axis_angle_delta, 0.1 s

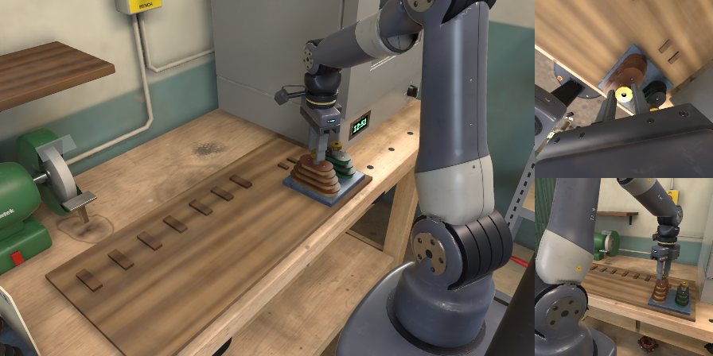R 436 -166 1003, 0 0 -100, 85 -52 0, 29. Base. Camera -35 562 1536, 53 -62 -58, -76 -65 0

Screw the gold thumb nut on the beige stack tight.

position: -0.1 -0.1 0.0; rotation: 0.00 0.00 -1.00 28.0; gripper: 0.0
base: 0.0 0.0 0.0
